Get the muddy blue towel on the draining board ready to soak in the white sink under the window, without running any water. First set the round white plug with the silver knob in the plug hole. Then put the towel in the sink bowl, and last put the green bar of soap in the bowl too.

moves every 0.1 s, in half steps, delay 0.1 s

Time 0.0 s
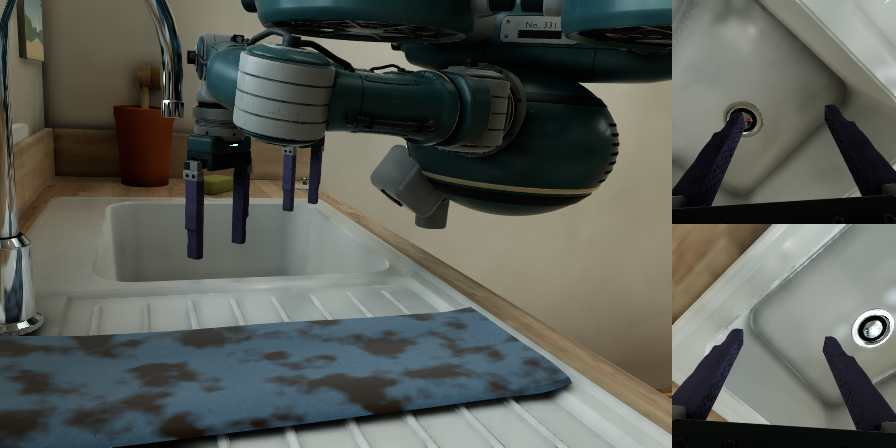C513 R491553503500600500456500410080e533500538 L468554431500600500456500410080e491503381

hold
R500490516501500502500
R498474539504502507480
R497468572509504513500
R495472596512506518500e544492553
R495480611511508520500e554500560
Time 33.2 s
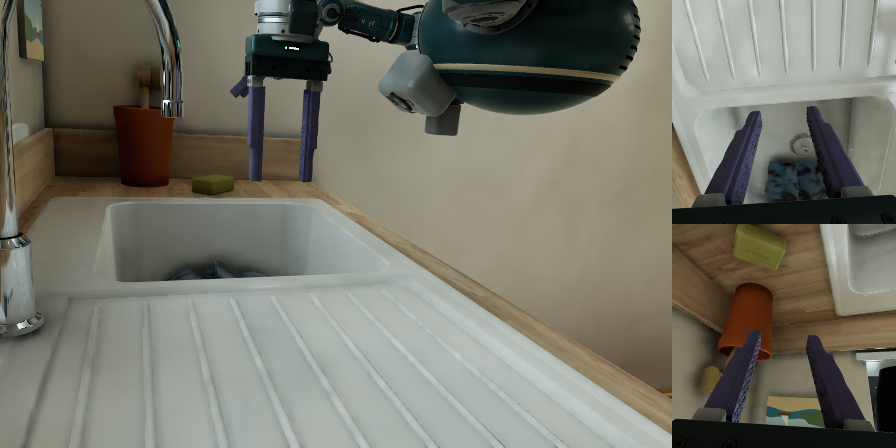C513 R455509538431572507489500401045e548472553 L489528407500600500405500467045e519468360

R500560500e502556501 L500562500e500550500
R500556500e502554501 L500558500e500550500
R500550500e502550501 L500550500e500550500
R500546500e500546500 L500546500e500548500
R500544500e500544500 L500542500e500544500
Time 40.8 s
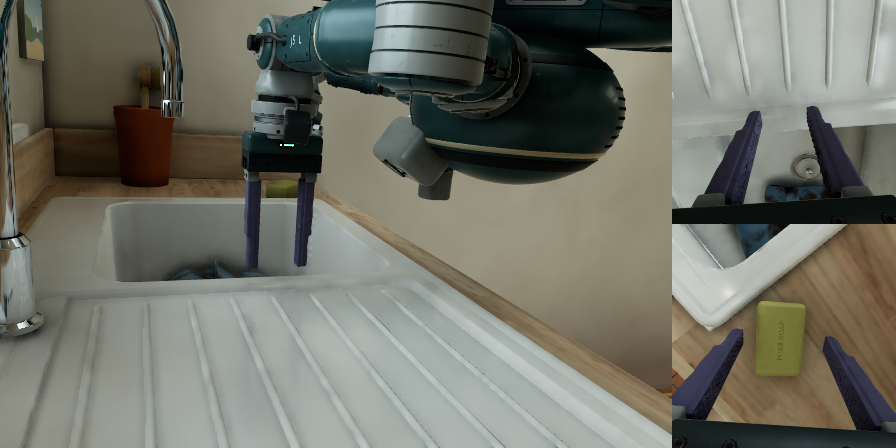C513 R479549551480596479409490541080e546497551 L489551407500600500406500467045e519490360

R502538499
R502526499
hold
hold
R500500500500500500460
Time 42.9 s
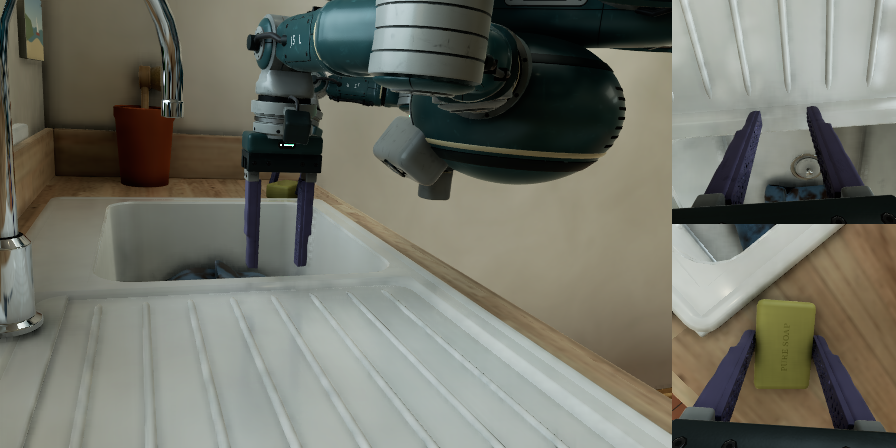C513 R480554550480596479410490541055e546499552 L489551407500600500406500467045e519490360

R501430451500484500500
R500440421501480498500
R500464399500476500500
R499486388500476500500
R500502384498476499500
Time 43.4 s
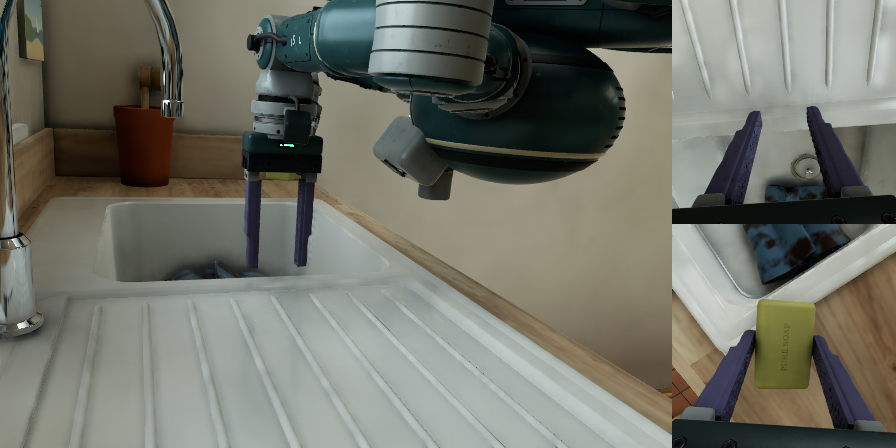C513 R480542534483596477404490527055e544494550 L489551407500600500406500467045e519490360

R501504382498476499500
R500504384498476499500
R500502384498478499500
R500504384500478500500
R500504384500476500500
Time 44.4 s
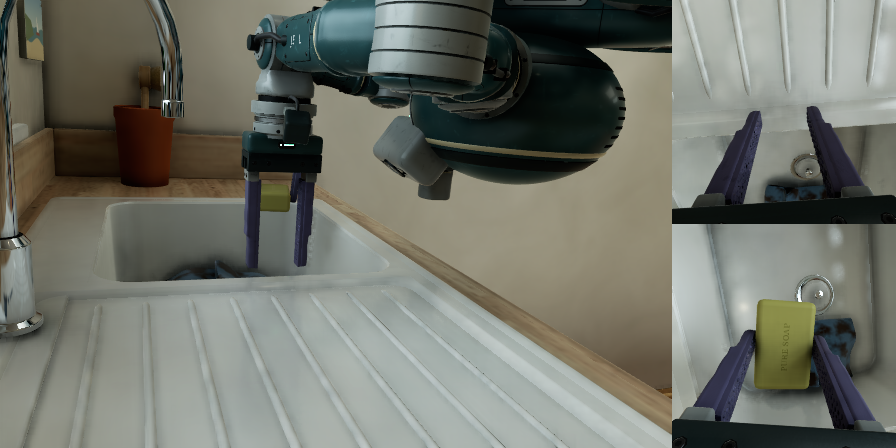C513 R480549477494596472401491488055e528499525 L489551407500600500406500467045e519490360

R519584429499484502500
R522594442499486502500
R521600452500488500500
R518604465500492500500
R513604476
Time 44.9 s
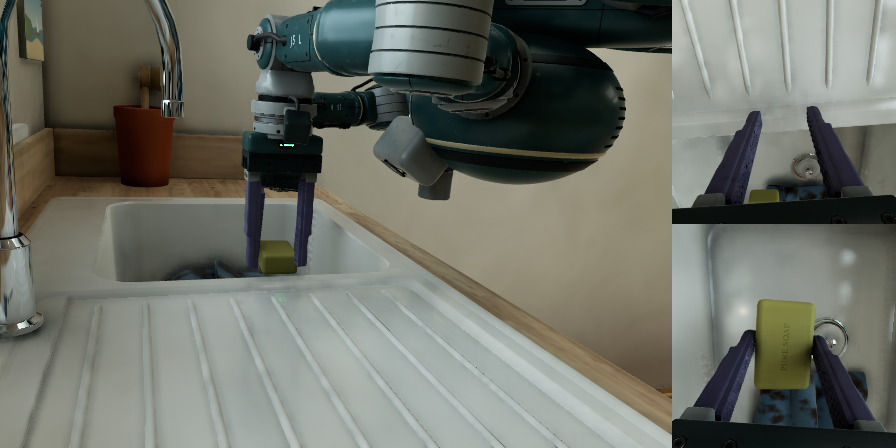C513 R485571462498596472404491475055e527510515 L489551407500600500406500467045e519490360

R510588486
R506568493
R502538499
hold
hold
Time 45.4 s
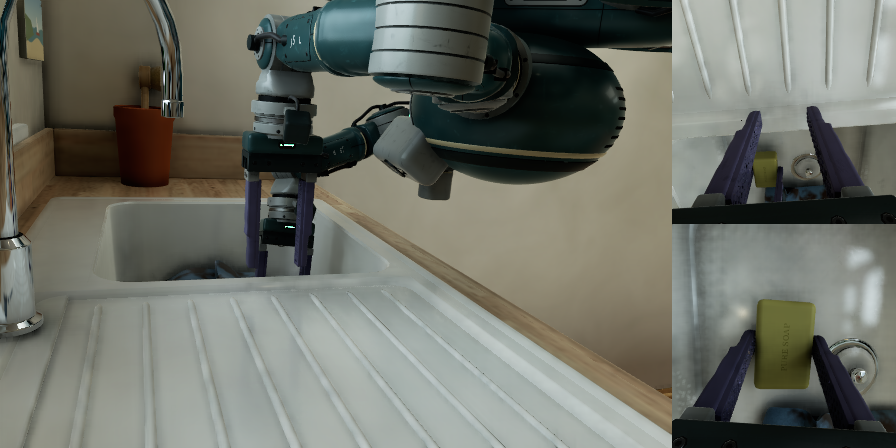C513 R487589459498596472404490475055e530517510 L489551407500600500406500467045e519490360

hold
hold
R500514500
R500530500
R500538500
R500536500
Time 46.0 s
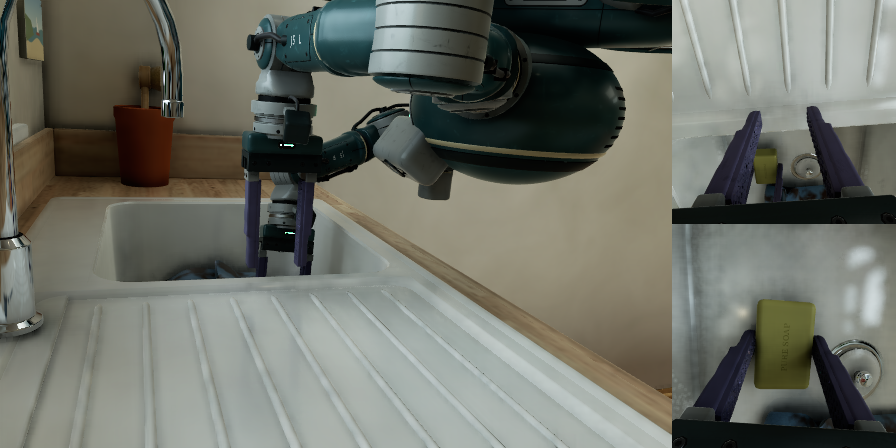C513 R487592459498596472404491474055e530519508 L489551407500600500406500467045e519490360

R500522500
R500510500
hold
hold
R500500500500500500517
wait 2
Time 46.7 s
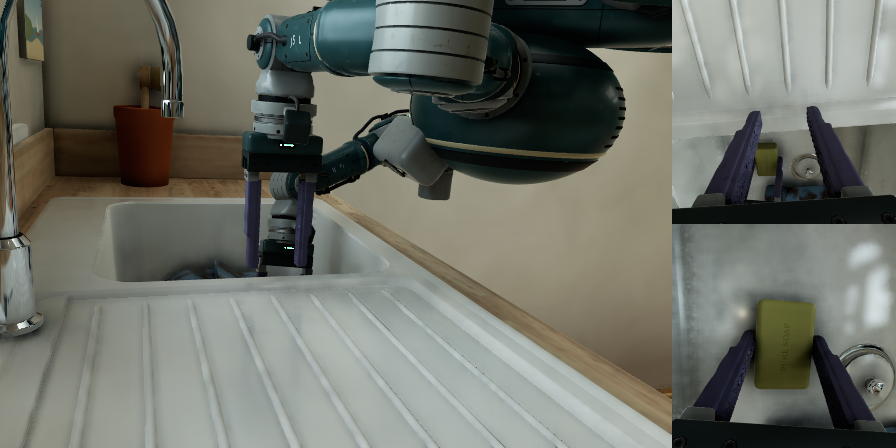C513 R487596459498596472404490474055e531521507 L489551407500600500405500467045e519490360

hold
hold
hold
R499496502
R500472500
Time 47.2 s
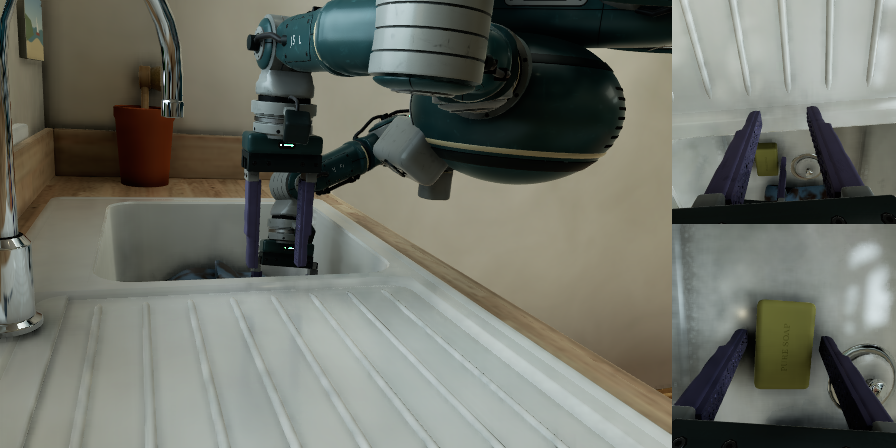C513 R487596459498596472404490474072e531521507 L489551407500600500406500467045e519490360

R499444502500500500508
R495418509
R491404516
R489398526
R486398536
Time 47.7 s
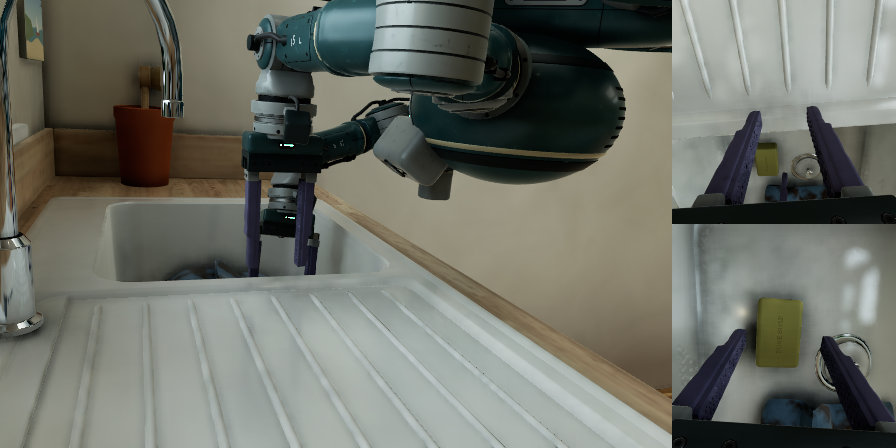C513 R486579461497596472404490474080e528512516 L489551407500600500406500467045e519490360

R484402543
R483404547501504498500
R486408554501514498500
R486410558500524500500
R487414563500528500500
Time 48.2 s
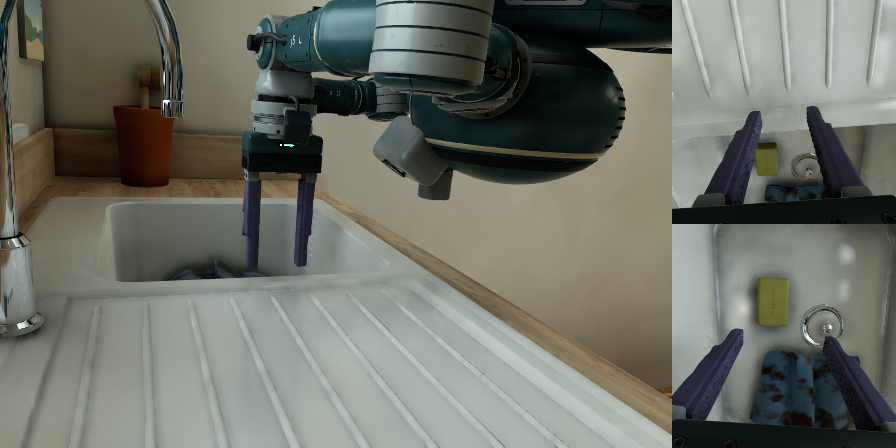C513 R482555473496596472402490480080e528499526 L489551407500600500406500467045e519490360

R488420561500526500500
R490434553501522498500
R494450540501518498500
R496472522
R498490508
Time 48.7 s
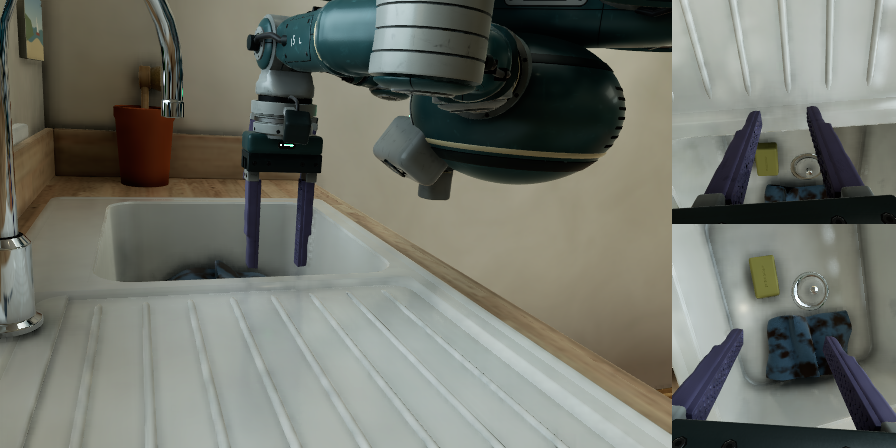C513 R480538486491596473400490500080e530491533 L489551407500600500406500467045e519490360

R498498501500500500500
hold
R500500500
hold
hold
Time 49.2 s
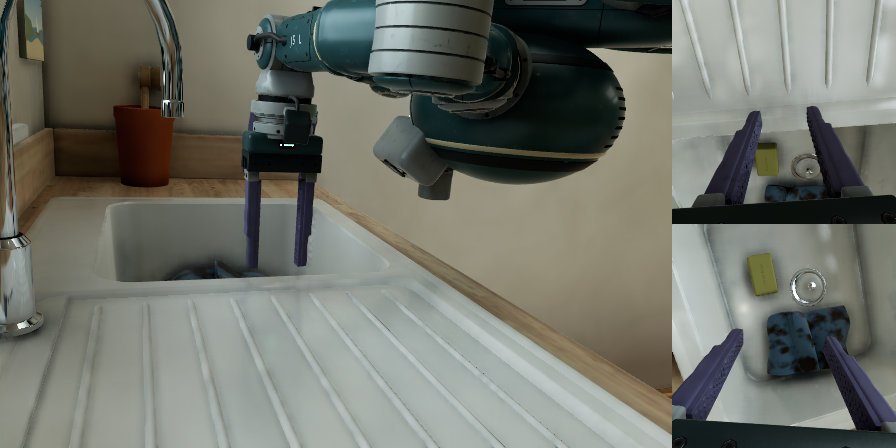C513 R480538486491596473400490500080e530491533 L489551407500600500406500467045e519490360

hold
hold
hold
hold
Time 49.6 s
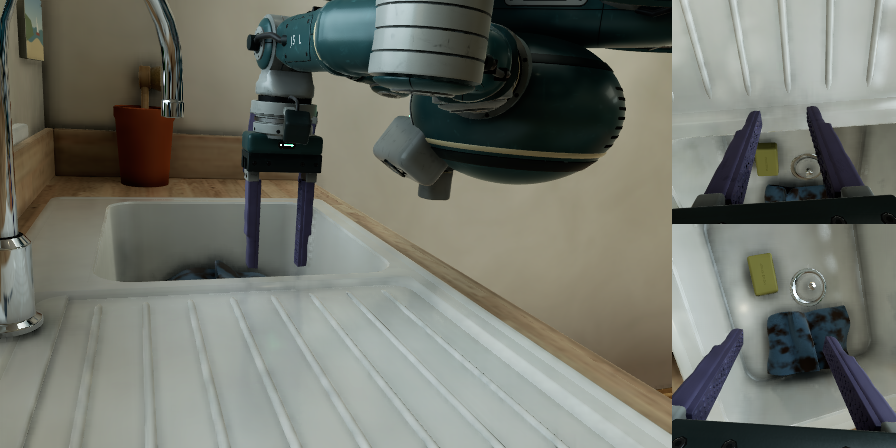C513 R480538486491596473400490500080e530491533 L489551407500600500406500467045e519490360

hold
hold
hold
hold
hold
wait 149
done
